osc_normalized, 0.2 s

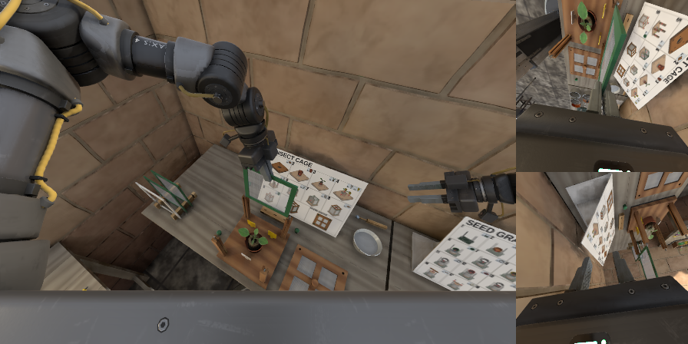R 407 -489 363, 35 62 -70, -87 50 1, 38. L 425 -31 429, -17 -30 -94, 87 -50 -1, 4. Base. Head 0 52. Camera 125 0 830, 62 0 -79, 0 -100 0

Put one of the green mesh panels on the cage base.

[0.000, 0.000, 0.000, 0.000, 0.000, 0.000, 0.30, 0.000, 0.004, -0.029, 0.000, 0.000, 0.000, 0.99, 0.000, 0.000, 0.000, 0.000, 0.000]
